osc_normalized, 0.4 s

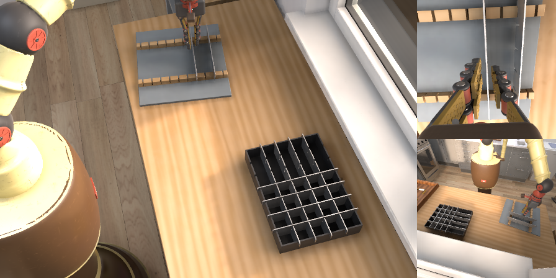R 651 400 103, 0 0 -100, 97 -26 0, 15. Base. Camera 274 -799 1284, 19 55 -81, 93 -37 -3

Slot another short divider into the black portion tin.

[0.002, -0.018, 0.005, 0.000, 0.000, 0.000, 0.77, 0.000, 0.000, 0.000]
